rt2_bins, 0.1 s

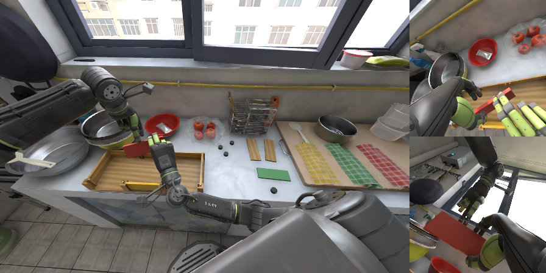R 506 -10 207, 95 1 -32, 32 0 95, 51, tips 15 8 124, 24 74 125, 6 74 125, -10 43 56, -22 42 51. L 533 38 246, -32 2 -95, -95 6 32, 33, tips 15 -23 124, 24 -71 125, 6 -71 125, -10 -40 66, -21 -39 60. Base. Head -25 45. Camera 97 -34 612, 64 -30 -71, -42 -91 0

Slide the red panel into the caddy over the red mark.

0 128 128 128 128 128 128 160 128 128 128 128 128 128 128 128 128 128 128 128 128 128 128 126 128 123 128 128 128 178 128 124 127 128 130 128 128 131 128 128 128 128 128 128 128 128 128 128 128 128
